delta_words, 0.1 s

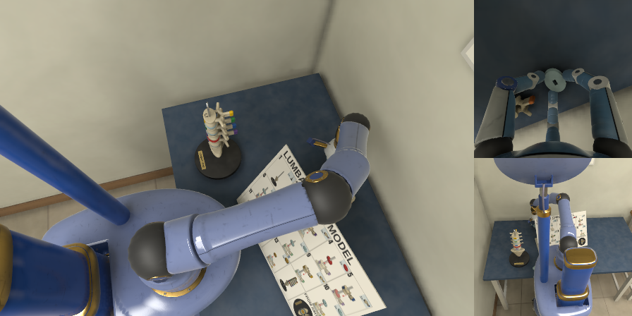R 280 979 420, 0 100 0, 76 0 65, 33, tips 0 -23 146, 23 13 146, -22 12 146. Base. Camera 1001, -3 91 42, 100 3 0

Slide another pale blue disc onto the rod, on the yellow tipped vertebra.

R left 11 up 35 away 3 ccw 3 close 15t500507497i489494496m511495496 B500500500
